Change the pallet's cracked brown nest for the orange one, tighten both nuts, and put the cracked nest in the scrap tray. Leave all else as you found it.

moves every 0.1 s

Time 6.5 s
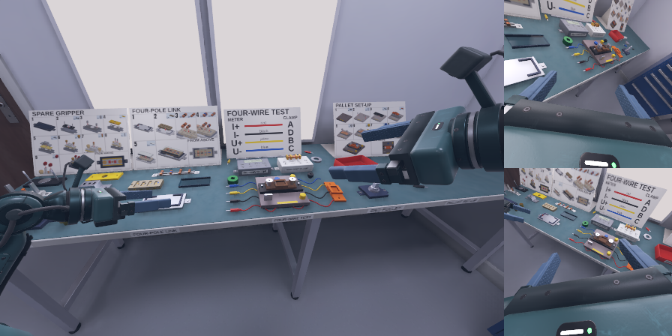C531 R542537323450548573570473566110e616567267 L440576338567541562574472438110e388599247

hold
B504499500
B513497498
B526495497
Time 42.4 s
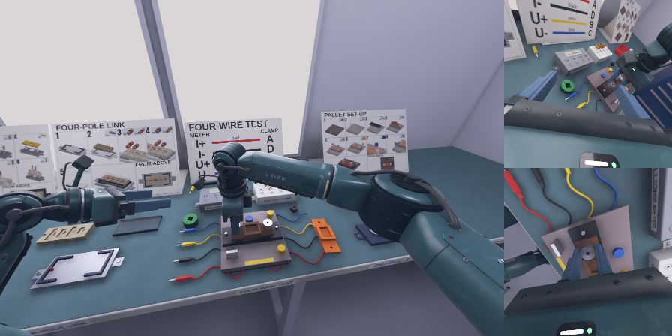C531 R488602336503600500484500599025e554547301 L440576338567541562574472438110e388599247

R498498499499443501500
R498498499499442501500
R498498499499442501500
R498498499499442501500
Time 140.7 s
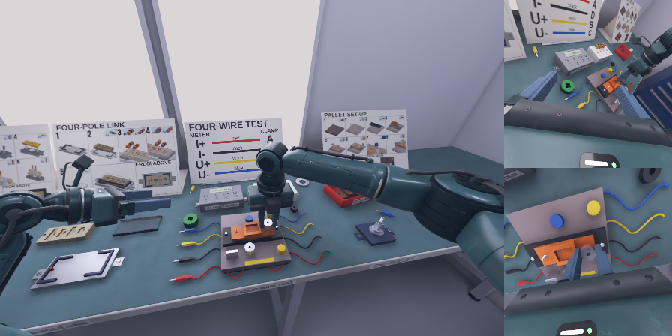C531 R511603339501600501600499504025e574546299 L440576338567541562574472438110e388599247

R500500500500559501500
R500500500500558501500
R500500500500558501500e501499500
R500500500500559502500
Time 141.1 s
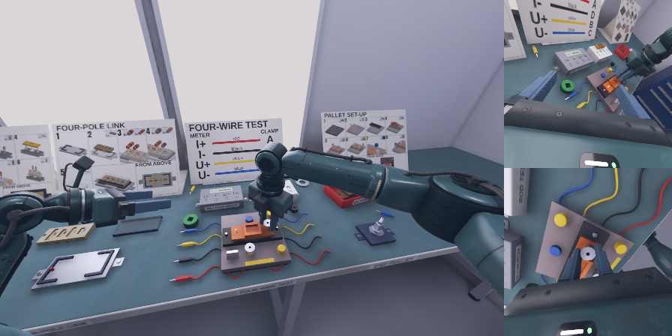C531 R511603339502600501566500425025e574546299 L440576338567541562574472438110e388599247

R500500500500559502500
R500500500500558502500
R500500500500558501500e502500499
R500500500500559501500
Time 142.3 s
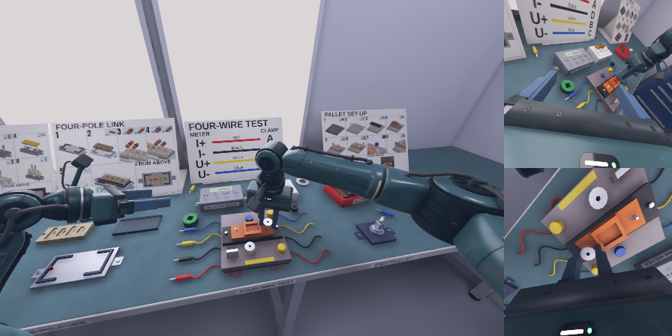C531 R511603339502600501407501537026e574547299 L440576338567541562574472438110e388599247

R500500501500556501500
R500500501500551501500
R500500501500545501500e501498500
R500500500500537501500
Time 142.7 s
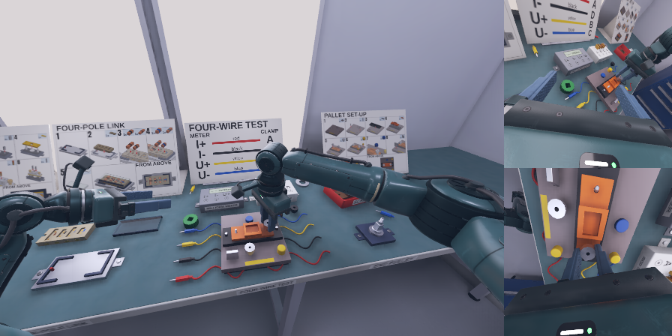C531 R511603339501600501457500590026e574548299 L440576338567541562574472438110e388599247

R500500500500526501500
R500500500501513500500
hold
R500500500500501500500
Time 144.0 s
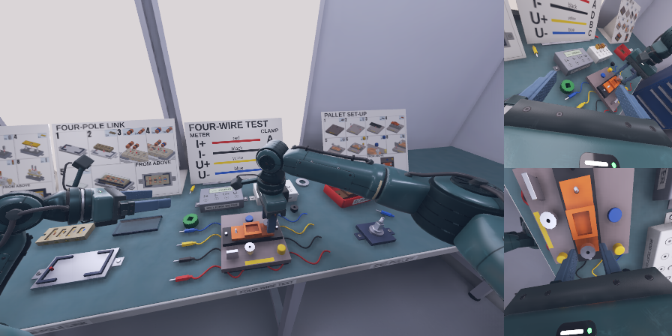C531 R511601339501600501480499598042e574547299 L440576338567541562574472438110e388599247

R499481499500489500500
R498484497500477500500
R497491496500462500500
R496497495500451500500
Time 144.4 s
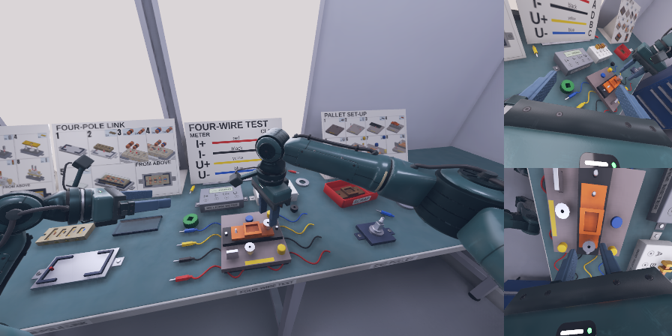C531 R510595338501600501447499585042e574544299 L440576338567541562574472438110e388599247

R495500494500446499500e499499500
R495502494501445499500e499498500
R495502494500444500500e499498500
R496501494500444499500e499498500
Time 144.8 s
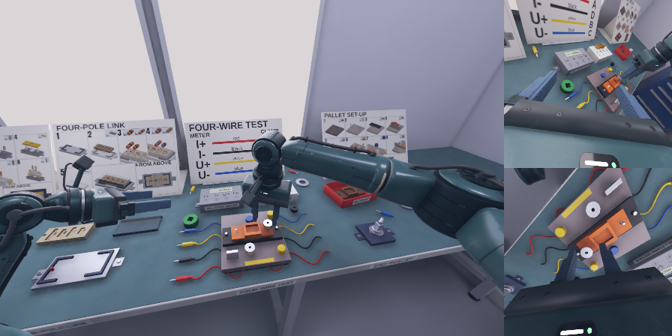C531 R508595336501600501402500518042e574544299 L440576338567541562574472438110e388599247

R496501494501443499500
R496501494500443500500
R496501495500444500500
R495501494500444499500e497500501
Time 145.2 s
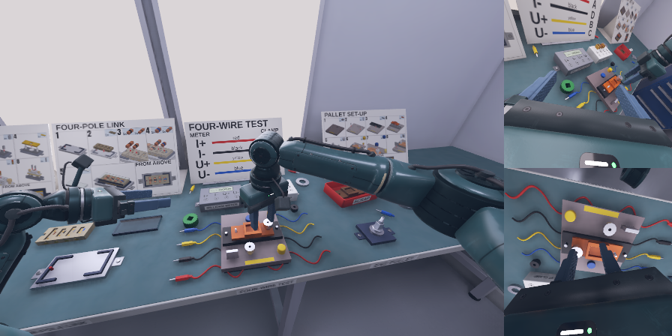C531 R506595333500600501422501437042e573544299 L440575338567541562574472438110e388599247

R495501494501443499500e496497501
R496502495501444500500e500499500
R496502495500444500500e499500500
R496501494500444499500
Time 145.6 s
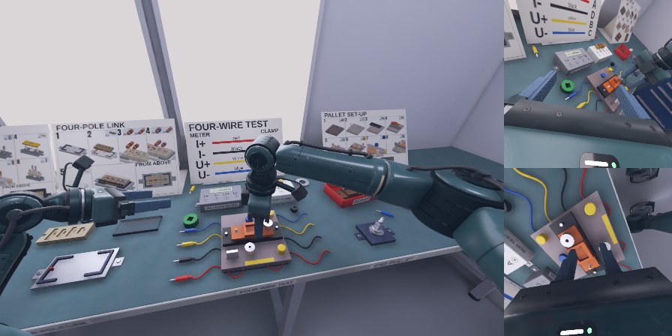C531 R504596331500600501497501400042e573544300 L440576338567541562574472438110e388599247

R495501494501444499500
R495501494501443500500
R496501494500443500500e498498499
R496501494500444499500
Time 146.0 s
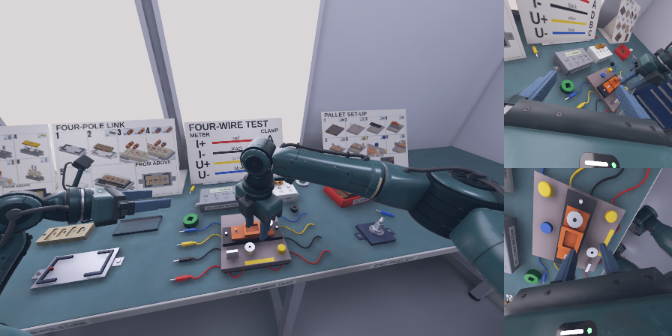C531 R502597328500600501574500433042e572544300 L440576338567541562574472438110e388599247

R495501494501444500500
R495501494500443500500
R496501495500444500500
R495501495501444500500e498499501
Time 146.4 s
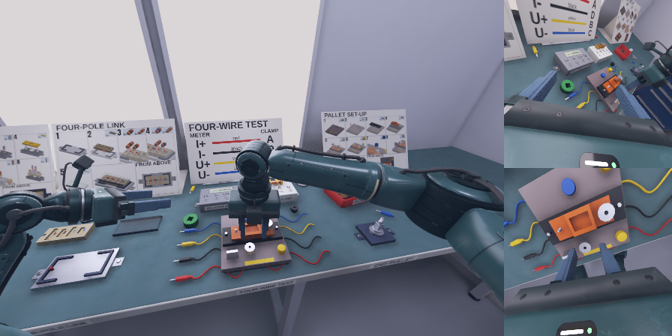C531 R500597326500600500599500512042e571545300 L440576338567541562574472438110e388599247

R496501494501444500500e498497500
R496501495501450500500e498498501
R497501496500462500500
R498500498500476500500
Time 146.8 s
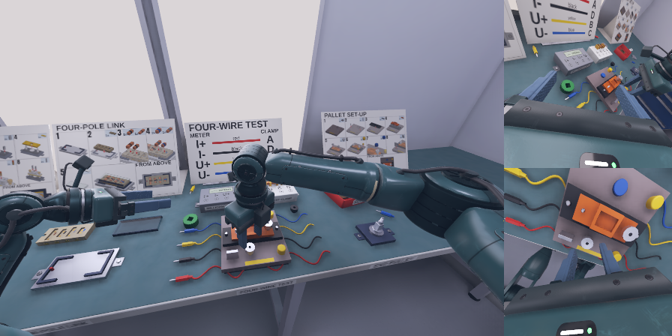C531 R498598324500600501566499575042e570545300 L440576338567541562574472438110e388599247

R499500499500490500500
hold
hold
hold
R500503500
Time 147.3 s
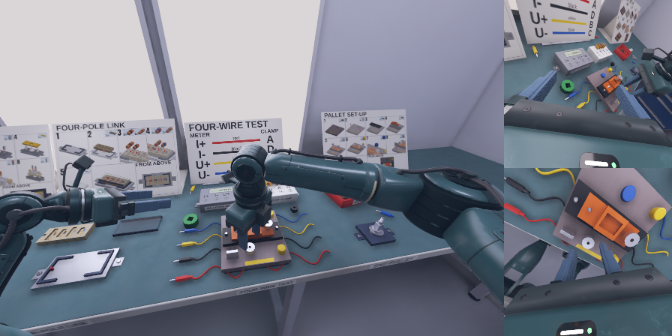C531 R498598323500600501559499581042e570545300 L440576338567541562574472438110e388599247

R500508501
R500513501
R500516501501500499500
R500517500
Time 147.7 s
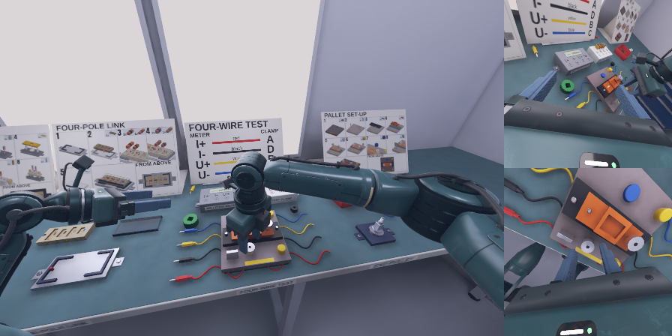C531 R498603324501600501559499581042e569547300 L440576338567541562574472438110e388599247

R499515500
R499511500
R500507500
hold
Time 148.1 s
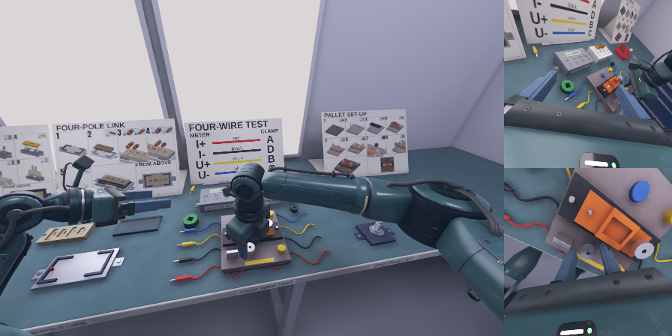C531 R498608323501600501559498581042e569550300 L440576338567541562574472438110e388599247

R500501501
hold
R500500500
R500500500500500500460
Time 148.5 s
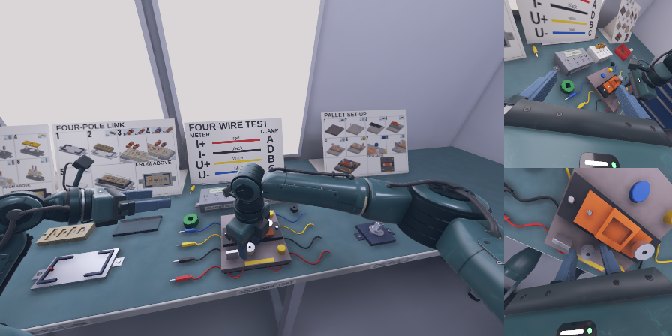C531 R498608324501600501559498581042e569550300 L440576338567541562574472438110e388599247

R500500500500500500460
R500500500500500500460
R500500500500500500467
hold
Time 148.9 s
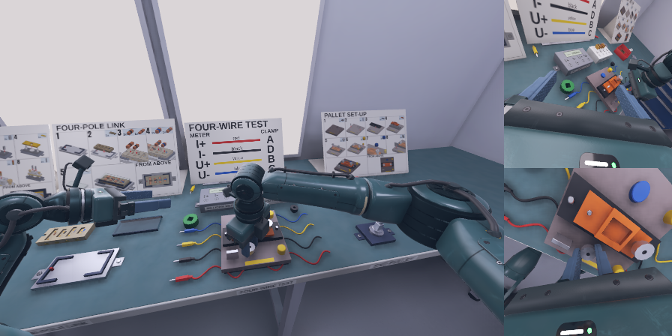C531 R498608324501600501559498581026e569550300 L440576338567541562574472438110e388599247

hold
R500499500
R500493500
R500486500
R498480502500503500500
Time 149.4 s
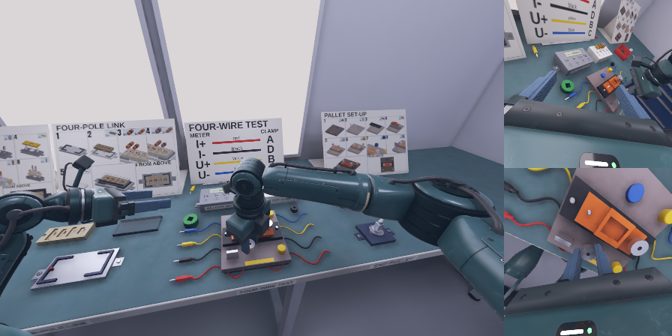C531 R498604324501600501559498581025e569549300 L440576338567541562574472438110e388599247

R495477506500507500500
R488481513500514500500
R484488518500519500500
R484493518500519501500e479494503
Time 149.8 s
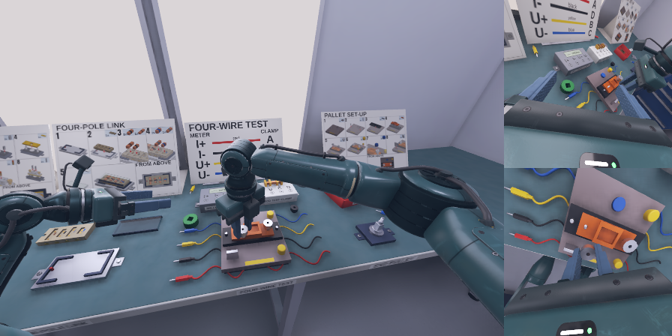C531 R492597330501600501576498565025e563545301 L440576338567541562574472438110e388599247

R488497514500515501500e484495500
R494500508500508500500
hold
hold
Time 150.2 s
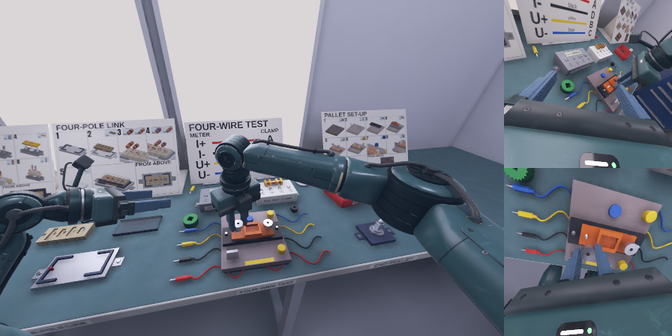C531 R490596333501600501582498557025e558544301 L440576338567541562574472438110e388599247

hold
R498501503
R496502505
R495504507
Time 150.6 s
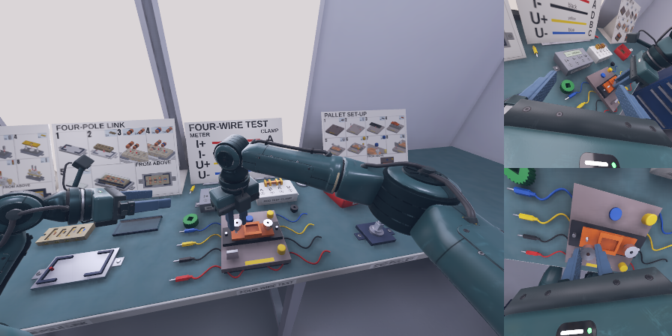C531 R489597334501600501582498557025e557544301 L440576338567541562574472438110e388599247

R495505507
R497506505
R499506502
R500505501
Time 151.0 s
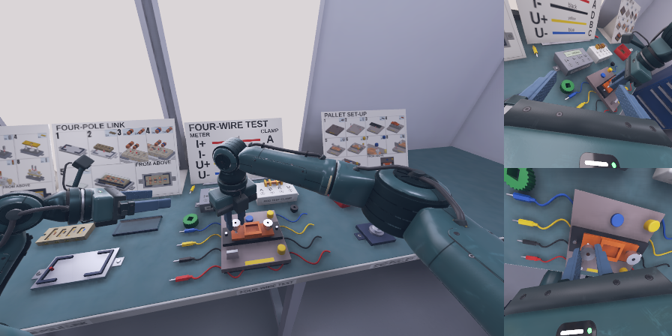C531 R488600336501600501582498557025e554545301 L440576338567541562574472438110e388599247

R500505500
R500505500
R500505500
R500504500
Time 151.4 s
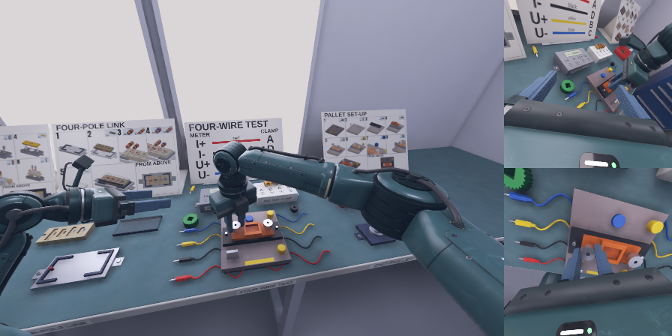C531 R488602336501600501582498557026e554546301 L440576338567541562574472438110e388599247

R500503500
R500502500
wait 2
R500502500500525501500
R500502500500549501500
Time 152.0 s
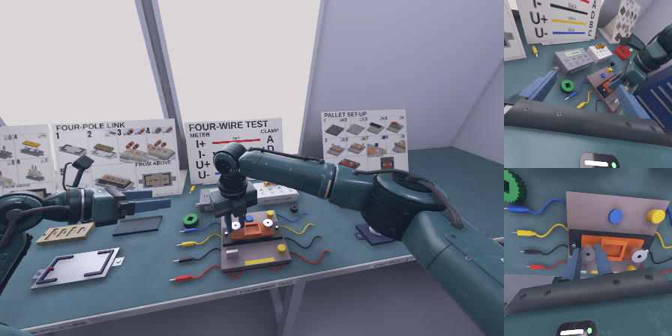C531 R488602336501600501594498534025e554547301 L440576338567541562574472438110e388599247

R500502500500557501500e501501500
R500502500500558501500
R500502500500558501500
R500502500499558501500e503501499
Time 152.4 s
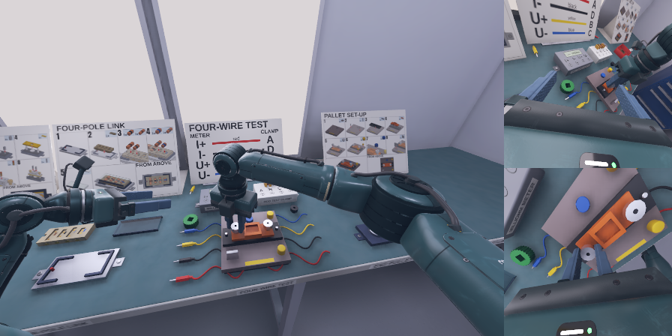C531 R488602336502600501587499450025e554548301 L440576338567541562574472438110e388599247

R500502500500557501500
R500502500500558501500
R500502500500558502500
R500502500500557501500e501503500
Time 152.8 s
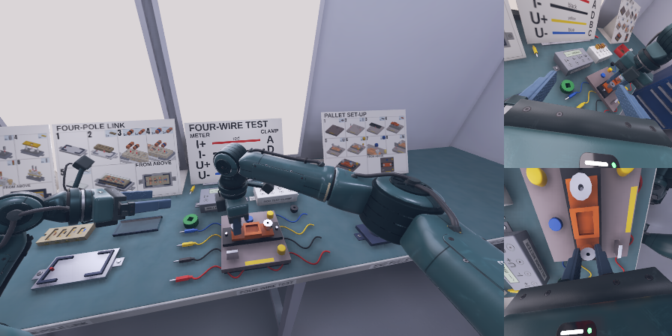C531 R488602336501600501518501402025e554549301 L440576338567541562574472438110e388599247

R500502500500557501500
R500502500500558501500e502500500
R500502500500558501500
R500502500500558501500
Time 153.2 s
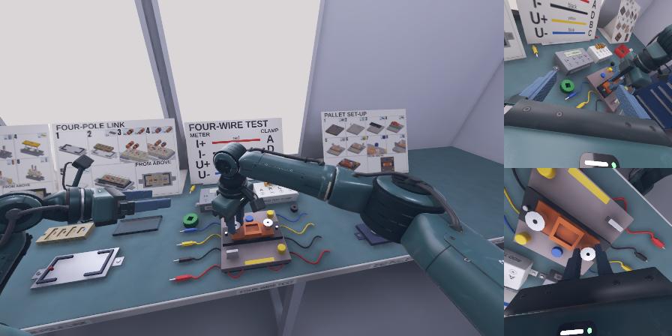C531 R488602336501600501436502423025e555548301 L440576338567541562574472438110e388599247

R500502500500558501500
R500502500500558501500
R500502500500558501500e500503500
R500502500500558501500
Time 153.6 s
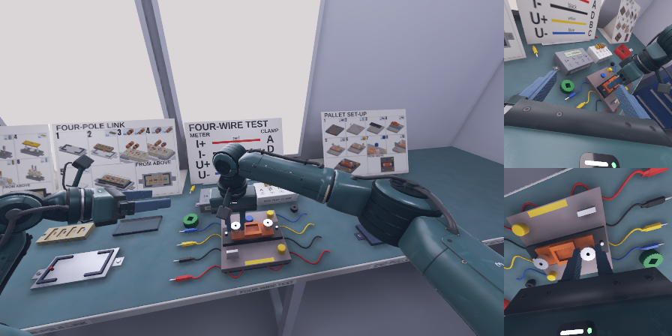C531 R488602336502600502400502500025e554550301 L440576338567541562574472438110e388599247

R500502500500558501500e500503500
R500502500500558502500
R500502501500559502500e502502500
R500502501500558501500
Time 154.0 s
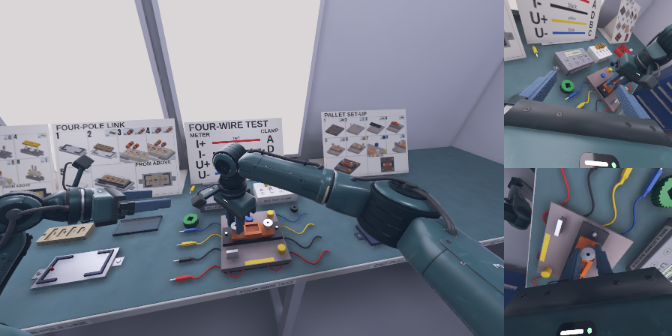C531 R488602336502600501435500576025e554551301 L440576338567541562574472438110e388599247

R500502501500558501500
R500502501500554501500
R500502501500534501500
R500502501500513501500
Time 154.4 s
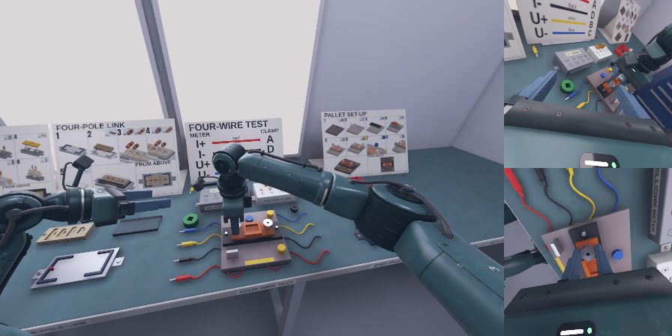C531 R488602336502600501492499600025e553552301 L440576338567541562574472438110e388599247

hold
hold
R500502501500500501510
hold
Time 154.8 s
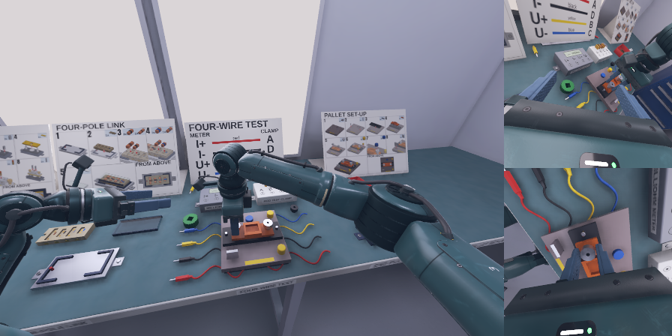C531 R488602336501600501493499600033e553553301 L440576338567541562574472438110e388599247

R501502500
hold
R500500500500496500500
R499500500500475500500e501495500
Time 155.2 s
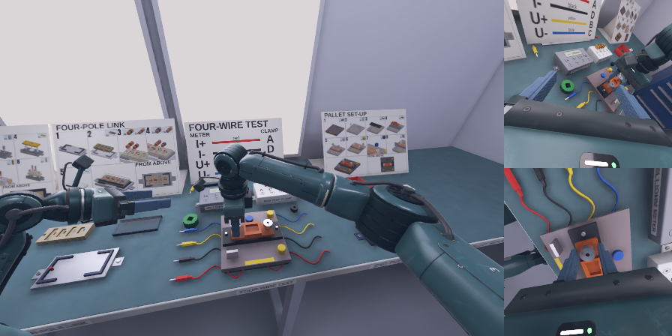C531 R488603336501600501486499599035e554553301 L440576338567541562574472438110e388599247

R500499500501454500500
R500499500501444500500
R500500500500443499500
R500500500500443499500e500496500
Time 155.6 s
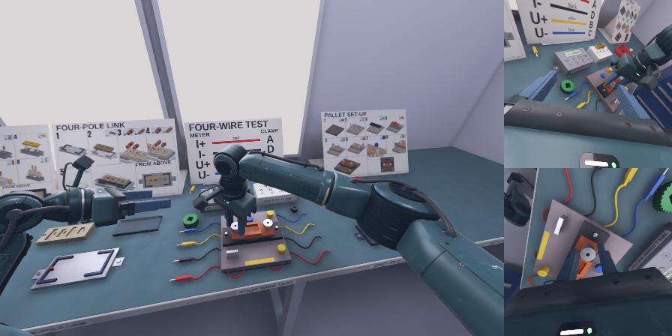C531 R488603336501600501417500556035e554552301 L440576338567541562574472438110e388599247

R500499500500442500500
R500499500500442500500
R500500500501443499500e501497500
R500500500501443499500
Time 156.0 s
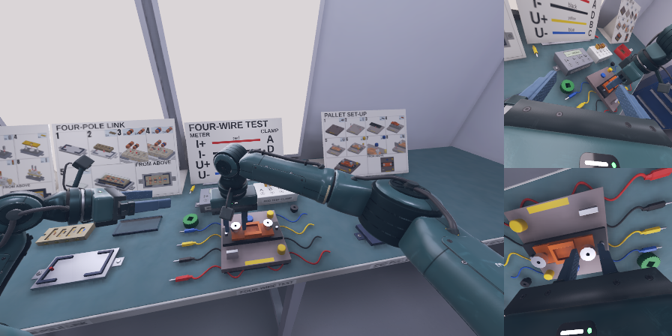C531 R488602336501600502404502472035e554550301 L440576338567541562574472438110e388599247

R500500500500443499500
R500500500500443500500e499495501
R500500500500442500500
R500499500501443499500
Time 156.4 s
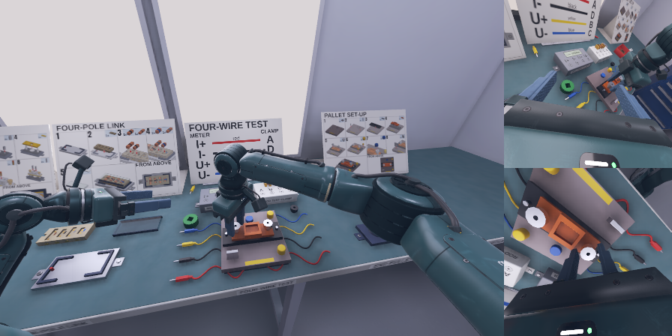C531 R488603336501600501459501409035e555549301 L440576338567541562574472438110e388599247

R500500500501443499500
R500500500500442499500e500496500
R500500500500443499500
R500499500500443500500
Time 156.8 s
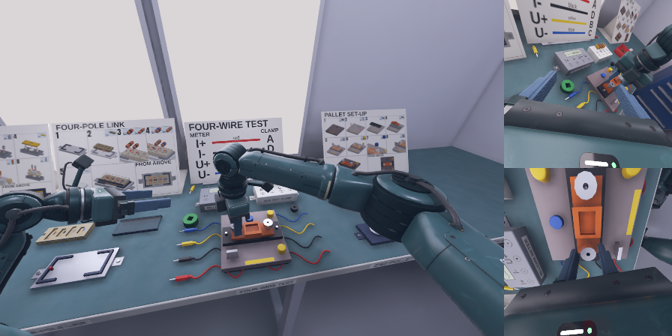C531 R488602336501600501544501410035e554548301 L440576338567541562574472438110e388599247

R500499500500442500500
R500500500500442500500e500498500
R500500500501443499500
R500500500501443499500
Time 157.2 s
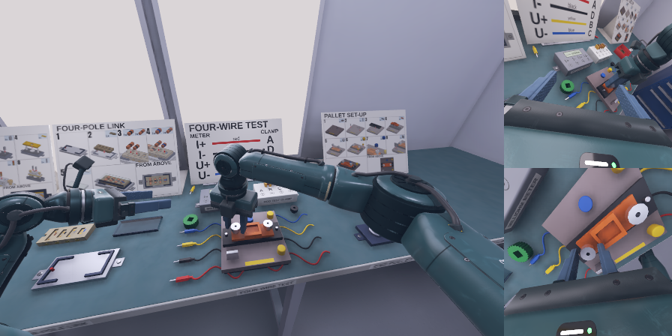C531 R488603336501600502597499476035e555548301 L440576338567541562574472438110e388599247

R500500500500443500500
R500499500500442500500e502495500
R500500500500446500500
R500500500501467500500
